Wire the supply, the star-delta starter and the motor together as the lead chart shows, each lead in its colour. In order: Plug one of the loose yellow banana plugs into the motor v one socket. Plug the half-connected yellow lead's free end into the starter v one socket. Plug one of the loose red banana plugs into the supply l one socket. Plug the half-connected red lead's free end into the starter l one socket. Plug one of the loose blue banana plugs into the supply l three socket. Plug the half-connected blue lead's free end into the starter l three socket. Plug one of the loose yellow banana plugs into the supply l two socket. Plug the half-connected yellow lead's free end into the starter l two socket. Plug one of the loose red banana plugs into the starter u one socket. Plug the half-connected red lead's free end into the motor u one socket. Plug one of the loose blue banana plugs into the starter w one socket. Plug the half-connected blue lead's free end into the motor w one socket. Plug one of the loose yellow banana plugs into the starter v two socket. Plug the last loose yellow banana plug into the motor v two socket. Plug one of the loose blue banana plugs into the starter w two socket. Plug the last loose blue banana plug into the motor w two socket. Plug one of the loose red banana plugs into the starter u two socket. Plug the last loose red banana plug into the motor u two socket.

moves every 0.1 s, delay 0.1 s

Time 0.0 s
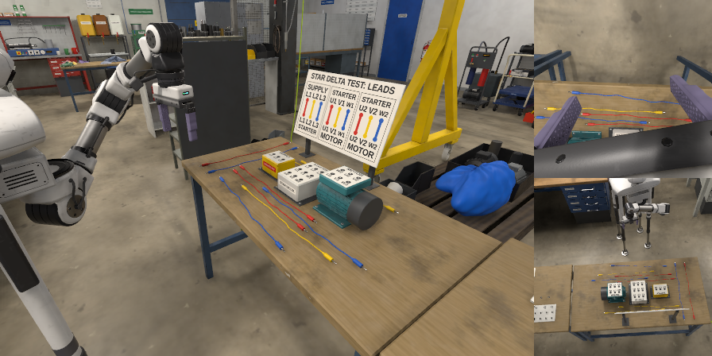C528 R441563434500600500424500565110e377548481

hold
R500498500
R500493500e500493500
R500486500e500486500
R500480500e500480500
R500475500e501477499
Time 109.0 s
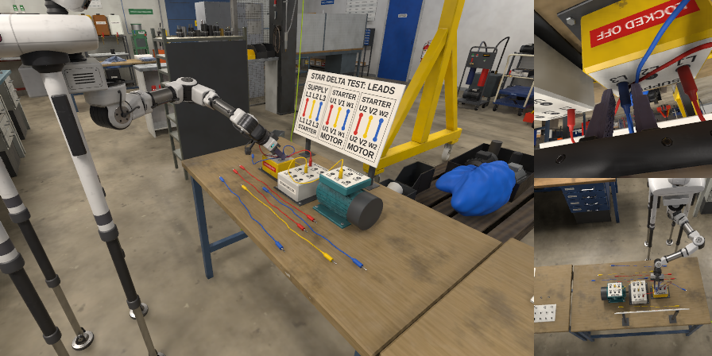C528 R516627540561574530455500590021e411560576

R489481496e493485503
R484472492e490479504
R480465491e489476503
R476462490500501501500e485475504
R473463492500502503500e482473504
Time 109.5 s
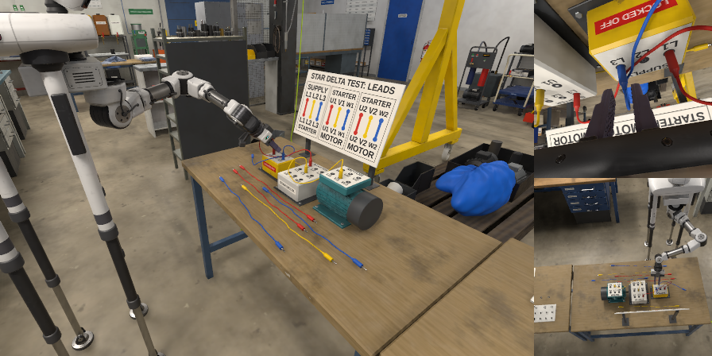C528 R509614537561574530456500590021e406550578

R472469495501504507500
R471478499503507511500
R468490505504511516500
R465501510505514520500
R464509515506516524500e483484501
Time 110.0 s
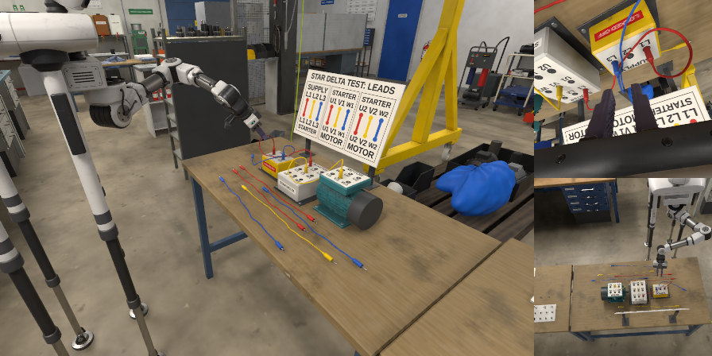C528 R494602537551582526468490594021e396539580

R463514518507517526540e488494502
R462516521507518527540
R462516520507518527540
R462516521507518527540
R464514520507517527536e501509503
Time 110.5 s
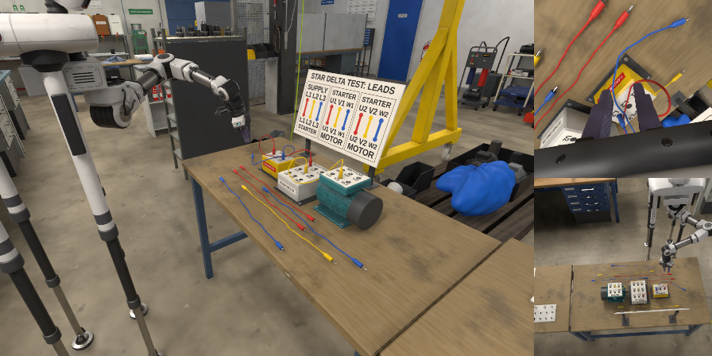C528 R475609546519595527506472596041e391536581

R463514521507517527500e502511503
R463513522507518527500e503504500
R464511523507518527500e504495497
R465509523507518527500e506494496
R466510522508518526500e508496496
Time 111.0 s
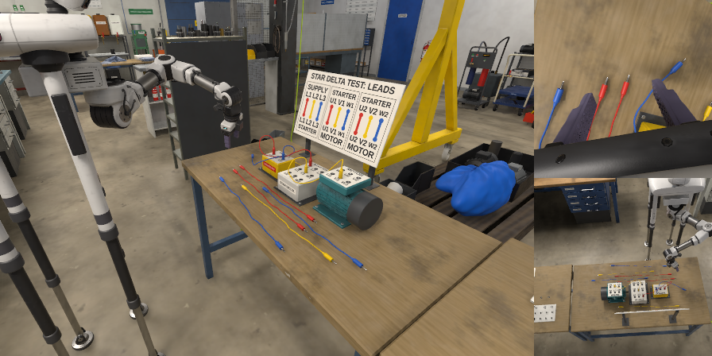C528 R456615557485591538548474583070e392538581

R466511521508517526500e509497496
R467511520507517525500e510493494
R468513519506515523500e510492493
R473517516505513519500
R479520512504510515500
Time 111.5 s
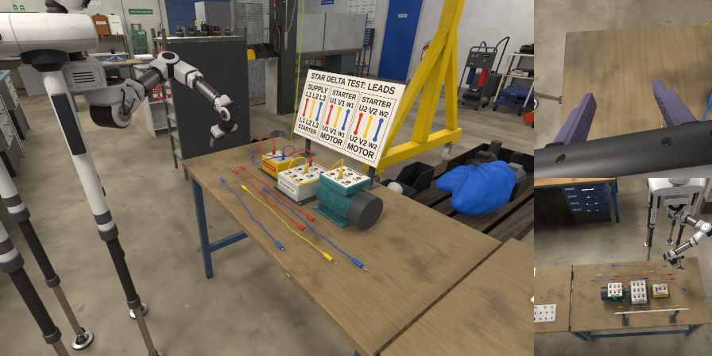C528 R440621568462574556578492562070e396535578

R487521507503506510500
R493520504502503505500
R498516501
R500511499
R501506499500500500500
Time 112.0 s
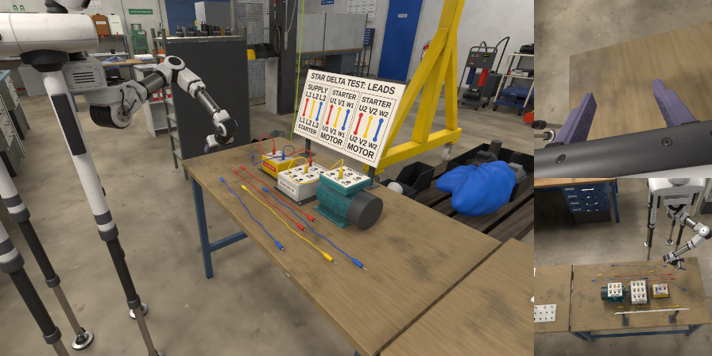C528 R435631570458567562583500556070e400541579

hold
hold
R500499500500500500505
R501499498
R503498496
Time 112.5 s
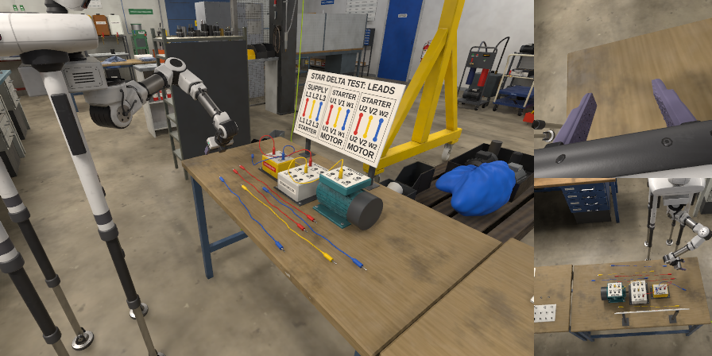C528 R435632570458566562583500556070e400542579

R507495491
R510491488e510495494
R512488483e513494492
R514487481e515496491
R513488481e513497492
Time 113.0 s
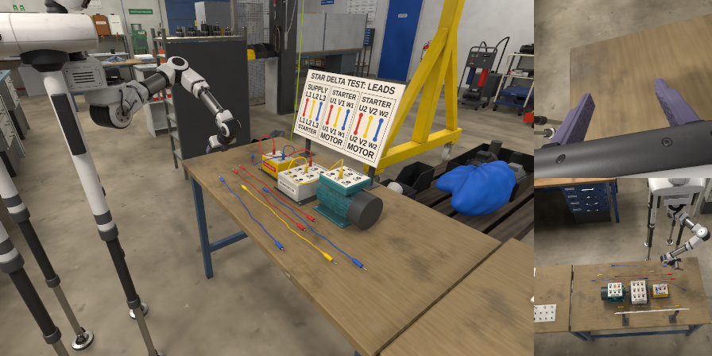C528 R440627563458567562583500556075e405540576

R511489485
R508491489
R505494493
R502498496
hold
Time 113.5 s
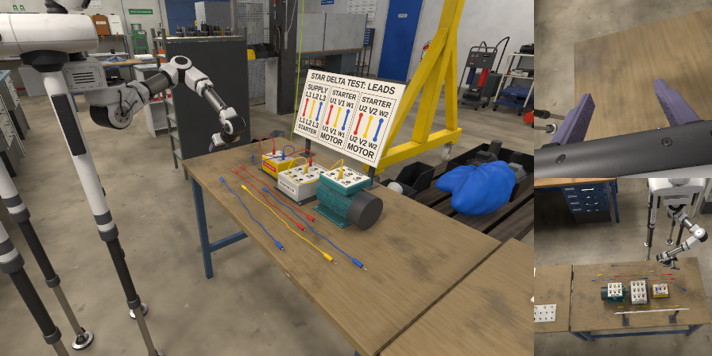C528 R444623558458567562583500556075e409540573

R500500500
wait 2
R502494503
R504486506
R508473510
R511463514e488476498
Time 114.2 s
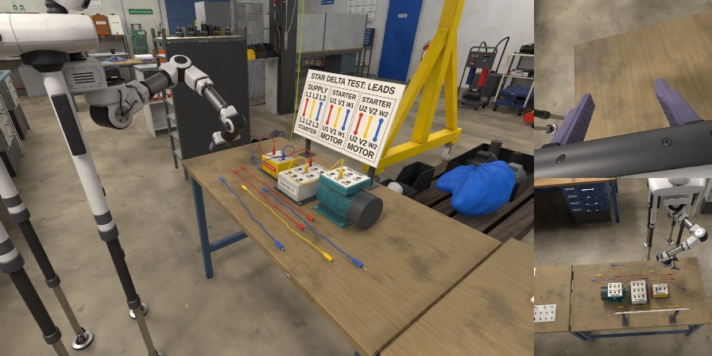C528 R445620560458566562583500556075e407537573

R514452518e486470495
R516446520e486469493
R515447520e487473493
R512454518e488477494
R507467514
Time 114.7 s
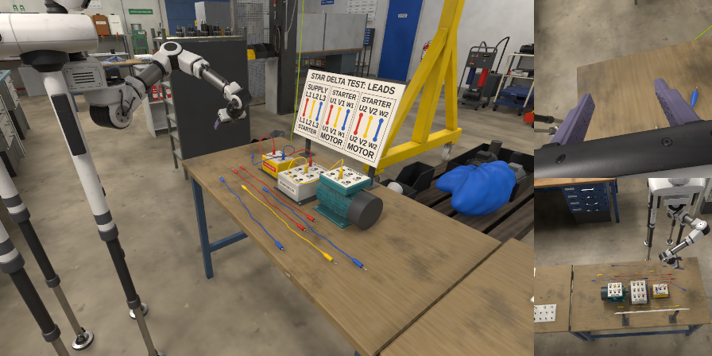C528 R452595569458567562583500556075e401523570

R505479509
R503491504
R501497501500500500500
hold
hold
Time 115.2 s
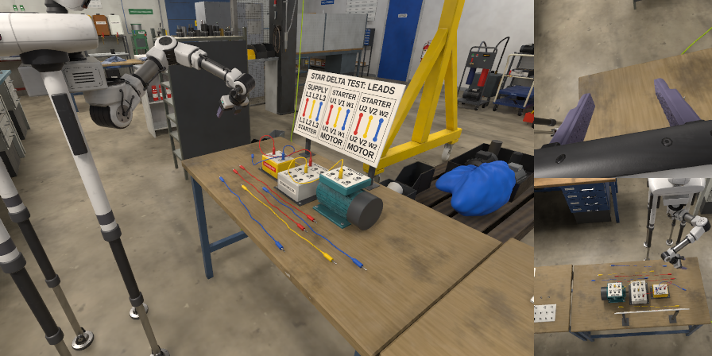C528 R454588572458567562583500556075e399521570

B502498500
B506493500
B513486500
B520478500
B526471500
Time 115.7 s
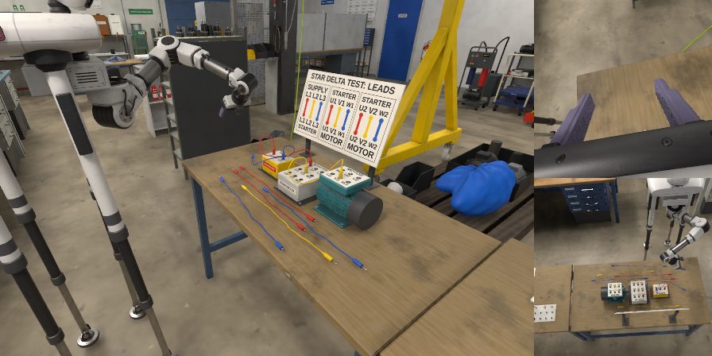C528 R460587570459567562583500556075e406521568

B531465501
B534461501
B537459501
B538458500
B538458500
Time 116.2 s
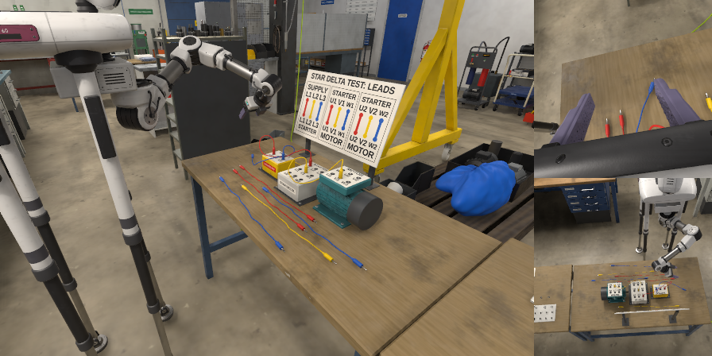C528 R485588564458567562583500556075e431521562

B536460500
B532464500
B528469500
B523474501
B517481501
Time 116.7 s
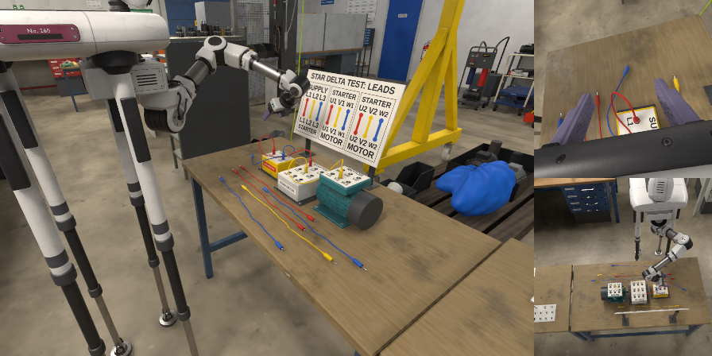C528 R508588558458567562583500556075e453521556

B510489500
hold
hold
hold
hold
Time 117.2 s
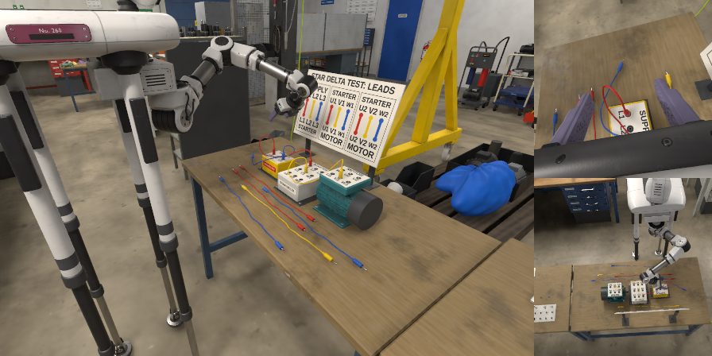C528 R511588557458567562583500556075e457521555

hold
R499500500500498500475
R497500501500494500500
R496501501500489500500
R495503501500484500500e506504499
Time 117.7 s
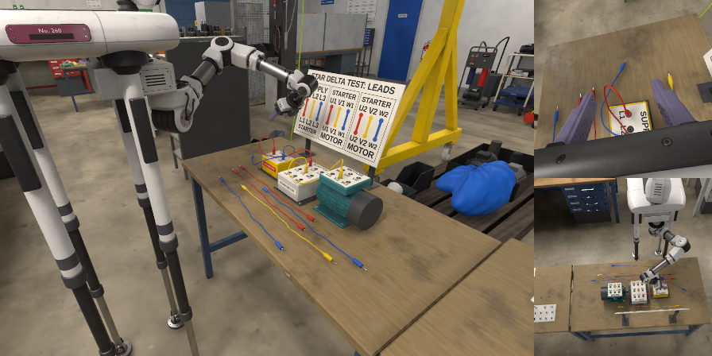C528 R510588557454567558578500562054e458522555

R493504503500479500500e508501496
R491504504500474500500e508498495
R489504505500471500500e506498496
R487505506500470500500e503499498
R485507508500470500500e499502501
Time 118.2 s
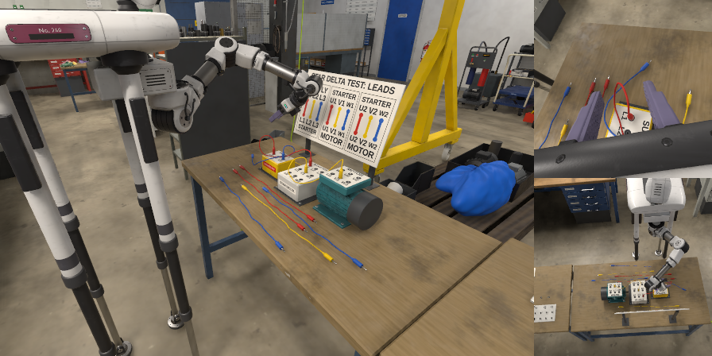C528 R506590559433567532544500590050e461521554

R484508510500469500500e496504505
R484509512500469500500e493507508
R484509514500469500500e491508510
R484510515500469500500e488511512
R484511516500469500500e485512513
